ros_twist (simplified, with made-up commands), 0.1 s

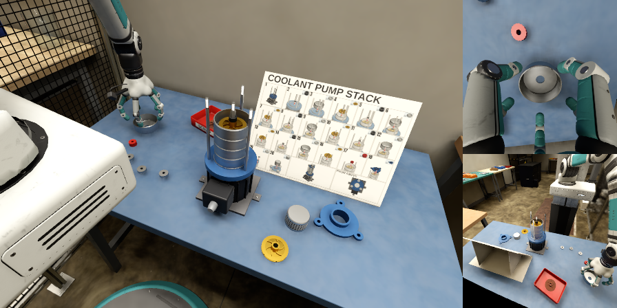R 565 330 62, 0 -1 -100, 86 51 0, 102, tips 0 -59 147, 56 -18 147, 35 48 147, -35 48 147, -56 -18 147. Base. Camera 34 -304 584, 66 33 -68, 48 -88 3

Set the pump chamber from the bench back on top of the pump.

twist: {linear: {x: 0.000, y: 0.002, z: -0.081}, angular: {x: 0.00, y: 0.00, z: 0.00}}
gripper: {position: 0.103}
thumb: {thumb_x: 0.000, thumb_y: 0.000, thumb_z: 0.000}
index: {index_x: 0.000, index_y: 0.000, index_z: 0.000}
middle: {middle_x: 0.000, middle_y: 0.000, middle_z: 0.000}
ring: {ring_x: 0.000, ring_y: 0.000, ring_z: 0.000}
little: {little_x: 0.000, little_y: 0.000, little_z: 0.000}
cmd_vel: {linear: {x: 0.000, y: 0.000}, angular: {z: 0.00}}
